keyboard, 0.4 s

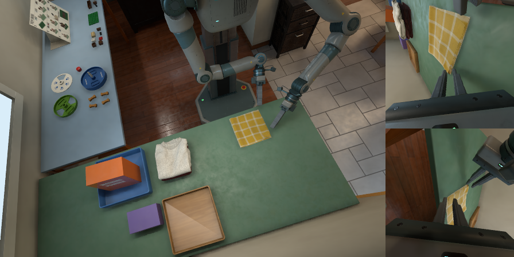R 224 1204 641, -1 60 -80, 0 -80 -60, 18. L 284 1203 486, -50 63 -59, 41 78 48, 18. Base. Camera 1244, -15 91 38, 99 16 0

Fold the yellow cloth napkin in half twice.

R> a18 r22 s11 i4 q4 x6 L> a3 r15 s4 i6 q4 l4
